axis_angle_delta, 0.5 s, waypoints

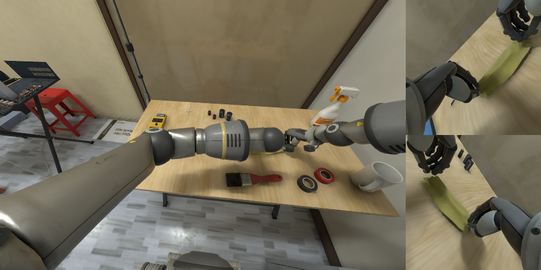R 657 -314 51, 0 0 -100, 90 44 0, 0, tips 13 37 102, 18 47 104, 3 49 104, -10 46 102, -23 48 92. L 632 -167 52, 1 0 -100, -100 -1 -1, 2, tips 13 -34 103, 18 -47 104, 4 -49 105, -11 -47 102, -23 -48 92. Camera 279 8 526, 64 6 -76, 10 -99 0

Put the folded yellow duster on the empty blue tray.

right position: 0.0 0.0 0.7; rotation: 0.03 1.00 0.06 0.2; gripper: 0.9; thumb: -0.1 -0.8 0.2; index: 0.0 0.4 0.1; middle: 0.0 0.1 0.1; ring: 0.0 0.4 0.0; little: 0.0 0.5 0.0
left position: 0.0 0.0 0.8; rotation: 0.24 0.97 0.00 0.2; gripper: 0.9; thumb: -0.1 0.6 0.1; index: 0.0 -0.3 0.2; middle: 0.0 -0.1 0.1; ring: 0.0 -0.4 0.0; little: 0.0 -0.4 0.0
